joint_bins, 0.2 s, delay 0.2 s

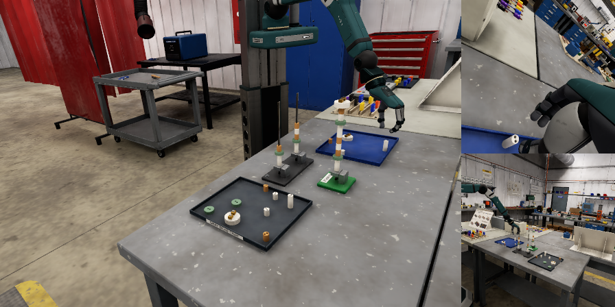R joints -2 74 69 -1 0, 752 39 95, 0 0 -100, 100 3 0, 32, tips 15 23 125, 21 70 125, 4 70 125. Torso joints 827. Base. Camera 1459 -785 473, -86 30 -42, 36 93 -8

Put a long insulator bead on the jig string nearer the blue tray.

128 136 121 128 128 78 127 129 128 128 128 128 128 127 128 128 128 128 128
